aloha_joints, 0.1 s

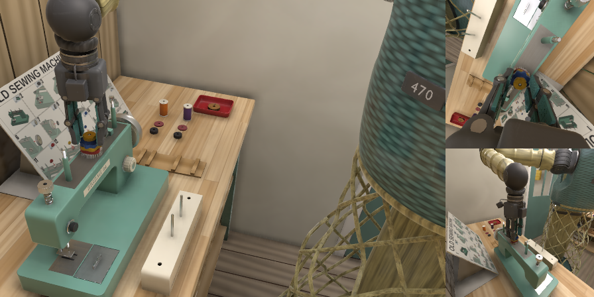R joints 111 79 49 125 82 71 160, 540 -428 245, 0 0 -100, 91 -41 0, 35. Torso joints 823. Base. Camera 634 265 694, -41 -70 -58, -89 45 9
[1.945, 1.378, 0.856, 2.176, 1.428, 1.245, 2.794, 0.31, 0.823, 0.000, 0.000, 0.000]

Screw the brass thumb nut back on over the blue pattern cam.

[1.959, 1.375, 0.842, 2.175, 1.432, 1.242, 2.436, 0.31, 0.823, 0.000, 0.000, 0.000]
